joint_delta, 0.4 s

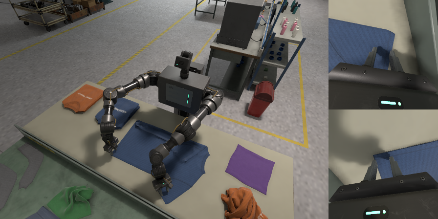R joints 94 27 -112 68 -72 11 41, 625 -298 850, 0 0 -100, -100 -2 0, 35. L joints 92 -10 -138 32 -68 22 15, 714 176 852, 18 28 -94, 84 -55 0, 36. Torso joints 698. Base. Camera 1073 334 2016, -63 -30 -72, -45 89 2

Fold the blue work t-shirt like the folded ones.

R490499499495508495498500 L489498495491507499501500 B500500500
